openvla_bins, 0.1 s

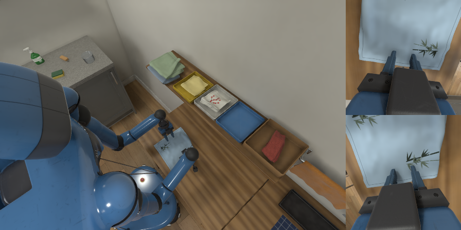R 82 283 1140, -10 31 95, 81 -53 25, 41. L -24 161 1229, 26 72 65, -81 52 -25, 40. Base. Camera 1138, -9 -54 -84

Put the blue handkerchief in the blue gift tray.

128 129 130 128 128 128 110 128 129 130 128 128 128 107 128 128 128
